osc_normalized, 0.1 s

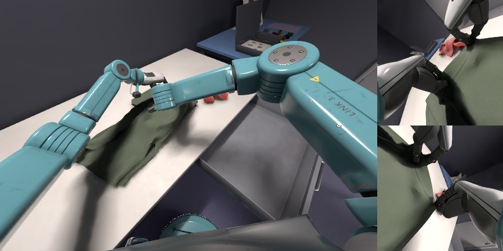R 611 -67 871, 17 -39 -91, 94 -22 27, 0, tips 11 51 120, 23 53 125, 5 55 125. L 711 44 869, 22 -20 -95, -48 83 -29, 0, tips 19 -44 123, 22 -59 126, 4 -52 123. Base. Head -8 52. Camera 182 -10 1260, 61 -8 -79, -14 -99 0

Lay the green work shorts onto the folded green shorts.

[0.009, 0.004, -0.026, 0.027, 0.038, 0.014, 1.00, 0.000, 0.000, 0.000, 0.000, 0.000, 0.000, 0.000, 0.000, 0.000, 0.014, 0.003, -0.027, 0.024, 0.026, 0.015, 1.00, 0.000, 0.000, 0.000, 0.000, 0.000, 0.000, 0.000, 0.000, 0.000, 0.002, -0.002, 0.000, 0.000, 0.000]
